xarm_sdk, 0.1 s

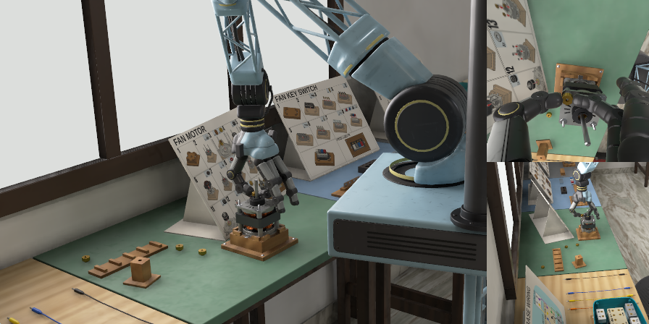R 550 -306 919, 0 0 -100, -98 20 0, 14, tips 0 -21 158, 30 96 176, 0 17 160, -30 95 176. Base. Camera -184 1257 1524, 42 -86 -29, -90 -42 -6
arm.set_servo_cartesian([549.8, -305.7, 919.3, -179.8, -0.1, -101.7])
arm.set_gripper_position(79)
arm.move_thumb(0.0, -20.6, 157.6)
arm.move_index(30.3, 95.9, 175.6)
arm.move_middle(0.0, 16.9, 160.0)
arm.move_ring(-30.3, 94.6, 176.1)
base.move(0.0, 0.0, 0.0)

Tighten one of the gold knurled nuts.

arm.set_servo_cartesian([549.6, -305.7, 919.9, -179.7, -0.1, -101.6])
arm.set_gripper_position(102)
arm.move_thumb(0.0, -22.8, 157.8)
arm.move_index(30.3, 96.9, 175.6)
arm.move_middle(0.0, 19.3, 160.4)
arm.move_ring(-30.3, 95.7, 176.1)
base.move(0.2, 0.0, 0.0)
